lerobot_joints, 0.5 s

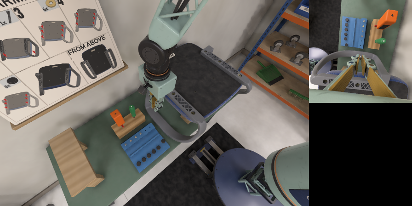R joints 66 46 110 1 23 114, 332 -668 237, 2 -1 -100, -2 -100 1, 9. Torso joints 155. Base. Camera 544 -409 841, -31 -39 -87, -78 63 -1
{"j1.pos": 65.9, "j2.pos": 45.5, "j3.pos": 110.3, "j4.pos": 1.4, "j5.pos": 23.3, "j6.pos": 113.7, "grip.pos": 5, "t1.pos": 155.0, "forward.pos": 0.0, "left.pos": 0.0, "turn_left.pos": 0.0}

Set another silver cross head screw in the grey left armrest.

{"j1.pos": 72.4, "j2.pos": 39.8, "j3.pos": 113.1, "j4.pos": 0.3, "j5.pos": 27.2, "j6.pos": 108.2, "grip.pos": 0, "t1.pos": 154.9, "forward.pos": 0.0, "left.pos": -0.1, "turn_left.pos": 0.0}
